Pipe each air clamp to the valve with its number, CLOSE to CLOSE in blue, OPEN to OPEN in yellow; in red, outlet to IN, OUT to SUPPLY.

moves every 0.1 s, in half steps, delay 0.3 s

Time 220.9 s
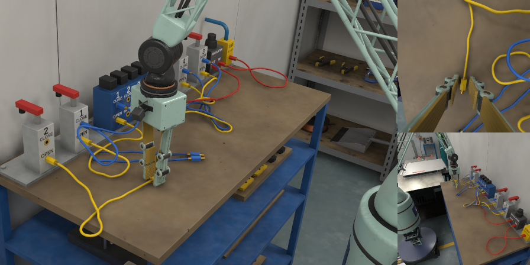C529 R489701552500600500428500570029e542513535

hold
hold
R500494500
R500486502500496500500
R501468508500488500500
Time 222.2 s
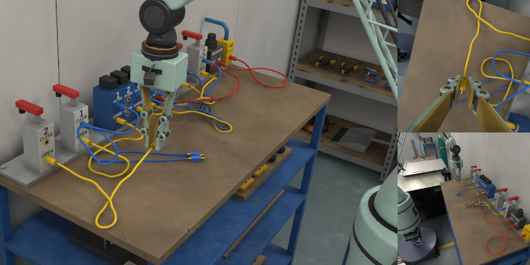C529 R488679564499600499405499532015e556504536

R488486595502430500500
R486500595502430500500
R486504599504430502500
R486508599504430502500
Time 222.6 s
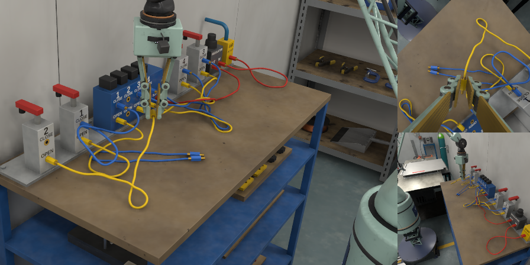C529 R485668582500600498402500480015e561502543

R486516597504434502500
R483528592504438502500
R480546574504454502500
R478560554504470502500
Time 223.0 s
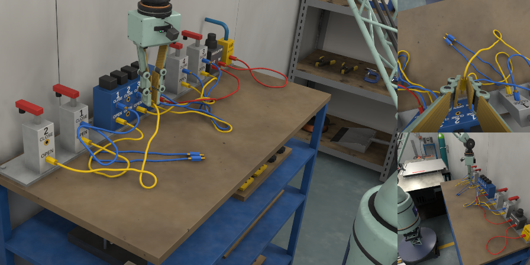C529 R482668602501600498424499435016e558507554

R479572534504484502500
R480574520
R481566512
R485550507
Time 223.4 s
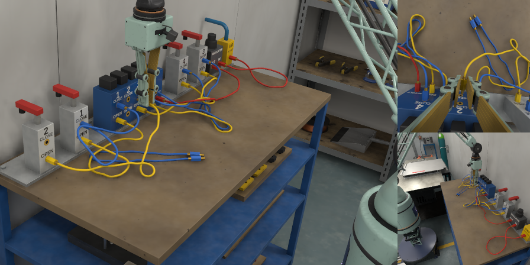C529 R477678616501600498447499415016e552517565

R490530505
R496514502
R498506500
hold
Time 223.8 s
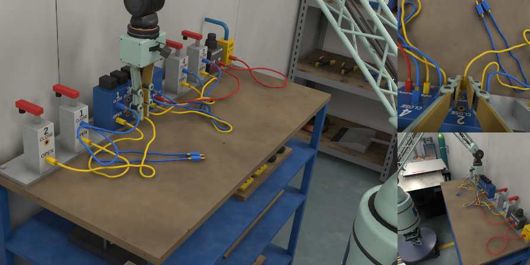C529 R474691619501600499448500415016e545525570

hold
hold
hold
R496500502
